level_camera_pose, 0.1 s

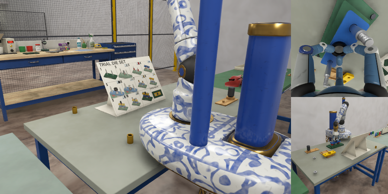R 231 358 1118, 0 100 -1, -72 1 69, 24, tips 0 -22 133, 16 9 132, -17 10 132. Base. Camera 442, 0 30 95, 100 -1 0
R558590530500600499428501569024t500500500i500500500m500500500 B500500500

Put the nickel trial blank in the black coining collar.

R558590530500600499428501569033t500495500i506504500m495503500
